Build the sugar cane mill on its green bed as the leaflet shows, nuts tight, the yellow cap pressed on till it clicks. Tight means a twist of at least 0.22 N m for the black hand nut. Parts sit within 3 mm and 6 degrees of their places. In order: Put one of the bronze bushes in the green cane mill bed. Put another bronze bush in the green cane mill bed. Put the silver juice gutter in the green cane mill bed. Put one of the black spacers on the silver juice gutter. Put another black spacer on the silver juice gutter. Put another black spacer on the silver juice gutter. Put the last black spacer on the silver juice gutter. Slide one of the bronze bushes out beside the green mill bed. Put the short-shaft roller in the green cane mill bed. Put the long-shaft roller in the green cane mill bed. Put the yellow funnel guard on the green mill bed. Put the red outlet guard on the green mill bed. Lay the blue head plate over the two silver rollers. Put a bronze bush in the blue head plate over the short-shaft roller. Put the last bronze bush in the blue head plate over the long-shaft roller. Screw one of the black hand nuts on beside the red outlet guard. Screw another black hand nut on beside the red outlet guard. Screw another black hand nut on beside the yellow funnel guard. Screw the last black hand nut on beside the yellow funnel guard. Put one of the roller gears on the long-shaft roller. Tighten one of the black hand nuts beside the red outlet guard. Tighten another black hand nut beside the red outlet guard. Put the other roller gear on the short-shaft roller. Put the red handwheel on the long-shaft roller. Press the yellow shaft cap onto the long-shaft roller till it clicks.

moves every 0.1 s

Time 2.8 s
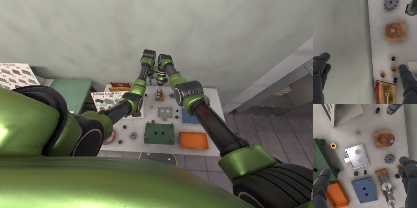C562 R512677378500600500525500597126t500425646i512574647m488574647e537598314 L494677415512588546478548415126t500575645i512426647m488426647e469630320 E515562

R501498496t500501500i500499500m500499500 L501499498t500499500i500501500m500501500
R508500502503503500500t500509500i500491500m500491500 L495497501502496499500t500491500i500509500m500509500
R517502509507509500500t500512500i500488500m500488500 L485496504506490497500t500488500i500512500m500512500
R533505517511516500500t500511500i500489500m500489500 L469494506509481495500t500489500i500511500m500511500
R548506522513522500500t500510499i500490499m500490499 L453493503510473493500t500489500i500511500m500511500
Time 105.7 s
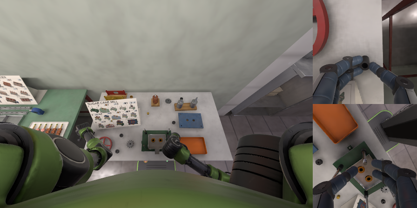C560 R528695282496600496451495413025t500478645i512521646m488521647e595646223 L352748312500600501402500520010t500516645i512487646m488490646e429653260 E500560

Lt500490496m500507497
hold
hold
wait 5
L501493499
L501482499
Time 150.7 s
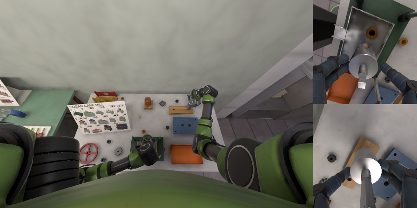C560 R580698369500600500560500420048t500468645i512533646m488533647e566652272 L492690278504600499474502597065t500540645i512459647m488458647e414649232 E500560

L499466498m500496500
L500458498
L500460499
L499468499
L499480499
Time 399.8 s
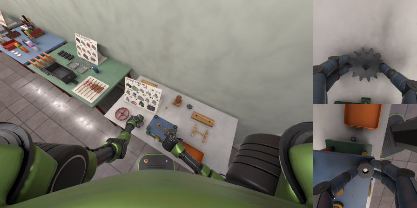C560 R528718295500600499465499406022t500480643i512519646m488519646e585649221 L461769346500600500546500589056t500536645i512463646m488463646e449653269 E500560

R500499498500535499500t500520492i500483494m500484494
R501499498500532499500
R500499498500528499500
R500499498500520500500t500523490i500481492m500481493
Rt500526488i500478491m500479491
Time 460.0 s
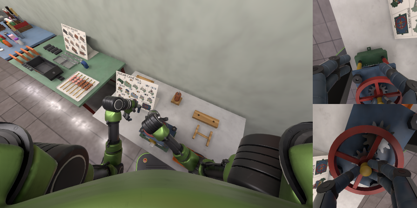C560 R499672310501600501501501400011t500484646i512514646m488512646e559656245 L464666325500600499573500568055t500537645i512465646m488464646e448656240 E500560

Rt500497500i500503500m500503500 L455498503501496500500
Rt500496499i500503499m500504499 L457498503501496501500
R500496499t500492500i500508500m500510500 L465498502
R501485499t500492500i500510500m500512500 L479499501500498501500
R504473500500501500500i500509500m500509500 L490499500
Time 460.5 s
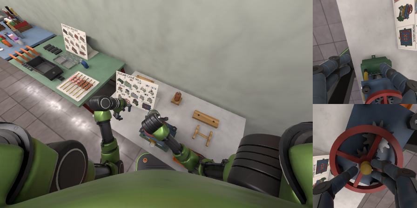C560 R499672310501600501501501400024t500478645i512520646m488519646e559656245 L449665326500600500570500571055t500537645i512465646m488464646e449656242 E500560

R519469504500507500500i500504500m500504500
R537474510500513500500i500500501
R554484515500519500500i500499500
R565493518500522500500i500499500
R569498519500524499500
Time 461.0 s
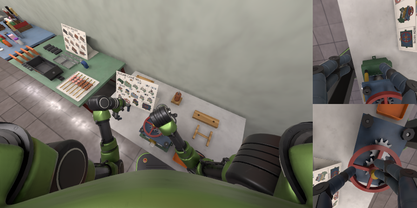C560 R513662314501600501483501401034t500474645i512525647m488525646e559656245 L448665326500600500570500572055t500537645i512465646m488464646e449656242 E500560

R571501520500524499500
R570501520500525499500
R570502520501525499500
R570502520501525499500
R571502520501525499500
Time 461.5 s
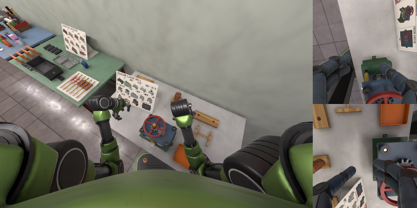C560 R541662323501600500451501413034t500474645i512525647m488525646e560656242 L447665326500600500570500572055t500537645i512465646m488464646e449656242 E500560

R571502520500525499500
R568501520500524499500
R558501517500520499500
R546501513500516499500
R529501507
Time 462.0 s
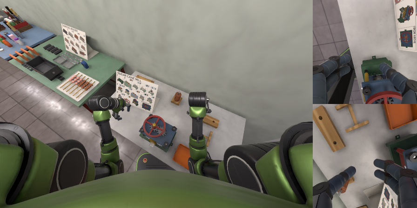C560 R567663330501600499427500432034t500474645i512525647m488525646e558656248 L447665326500600500570500572055t500537645i512465646m488464646e448656242 E500560

hold
R505499500501502499500
hold
hold
hold
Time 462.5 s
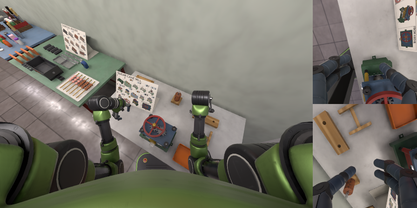C560 R570663332501600500424501435034t500474645i512525647m488525646e558656249 L447665326500600500570500572055t500537645i512465646m488464646e449656242 E500560

R500500499
hold
R499500499
R499500499
hold
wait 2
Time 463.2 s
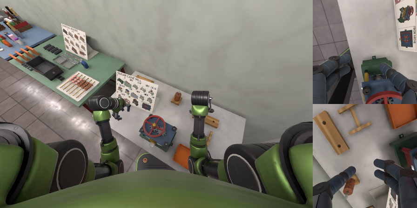C560 R570663332502600500424501435034t500474645i512525647m488525646e558656249 L447665326500600500570500572055t500537645i512465646m488464646e449656242 E500560

hold
hold
hold
hold
hold
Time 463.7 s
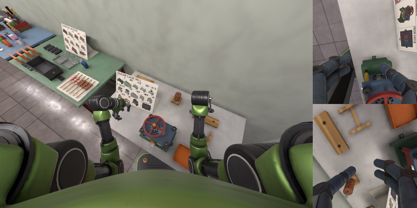C560 R570663332501600500424501435034t500474645i512525647m488525646e558656249 L447665326500600500570500572055t500537645i512465646m488464646e449656242 E500560

done
